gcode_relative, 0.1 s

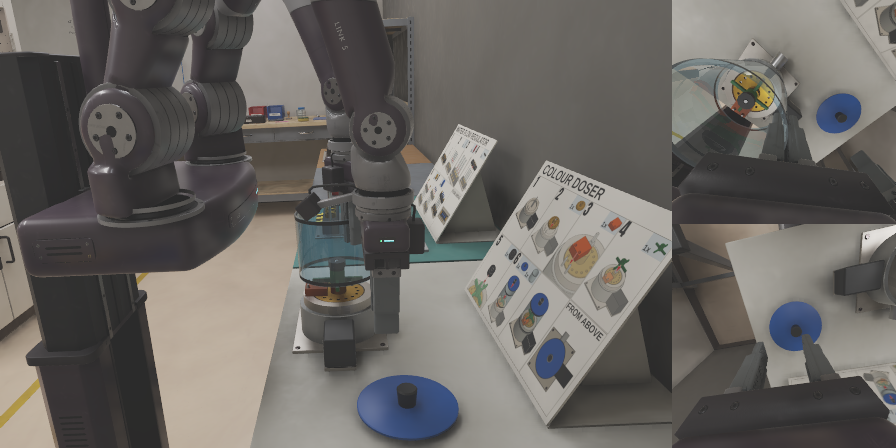R 349 -251 162, -1 0 -100, 0 100 0, 50. L 323 -49 196, 1 -1 -100, 51 -86 1, 8. Base. Camera 305 -812 443, -2 96 -29, 100 0 -5

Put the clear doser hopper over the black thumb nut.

T2 G91 G1 X-0.5 Y-0.6 Z-1.5 A0.0 B0.0 C0.0 S0.0
